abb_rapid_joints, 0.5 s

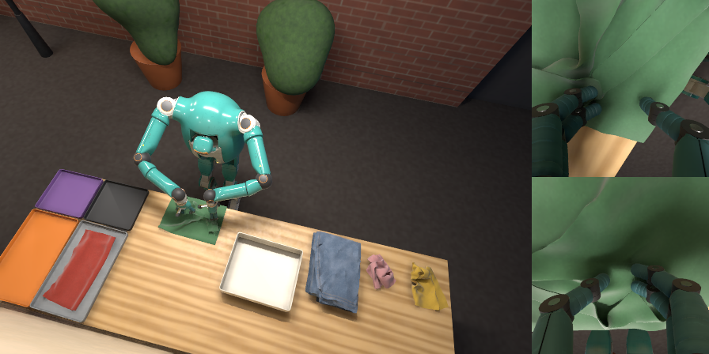R joints 73 28 -69 82 -110 86 -23, 464 -32 818, 0 0 -100, 0 -100 0, 25, tips 0 -22 145, 12 21 146, -12 20 146. L joints 71 47 -74 100 -106 80 -92, 433 131 819, 1 0 -100, -94 -34 -1, 48, tips 0 32 145, 12 -35 147, -12 -30 146. Torso joints 486. Base. Camera 1027 499 2483, -48 -6 -87, -23 97 5
T_ROB_R: MoveAbsJ [72.6,27.7,-68.6,82.0,-109.5,85.9,-23.1], vmax, fine, tool0;
T_ROB_R: g_MoveTo 24.8;
T_ROB_R: Set_thumb [0.0,-21.5,145.5];
T_ROB_R: Set_index [11.5,20.5,146.2];
T_ROB_R: Set_middle [-11.5,20.2,146.2];
T_ROB_L: MoveAbsJ [70.7,46.5,-74.1,100.0,-105.8,79.8,-92.1], vmax, fine, tool0;
T_ROB_L: g_MoveTo 47.8;
T_ROB_L: Set_thumb [0.0,32.2,145.3];
T_ROB_L: Set_index [11.5,-34.9,147.4];
T_ROB_L: Set_middle [-11.5,-30.5,146.3];
Set_torso [486.3];
Set_base [0.0,0.0,0.0];

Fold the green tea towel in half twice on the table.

T_ROB_R: MoveAbsJ [74.3,29.8,-68.0,85.5,-108.1,87.1,-27.0], vmax, fine, tool0;
T_ROB_R: g_MoveTo 45.8;
T_ROB_R: Set_thumb [0.0,-31.6,145.5];
T_ROB_R: Set_index [11.5,30.9,146.2];
T_ROB_R: Set_middle [-11.5,30.6,146.2];
T_ROB_L: MoveAbsJ [71.9,48.9,-72.7,103.1,-104.3,80.6,-92.6], vmax, fine, tool0;
T_ROB_L: g_MoveTo 46.8;
T_ROB_L: Set_thumb [0.0,32.5,145.3];
T_ROB_L: Set_index [11.5,-31.9,146.4];
T_ROB_L: Set_middle [-11.5,-30.9,146.3];
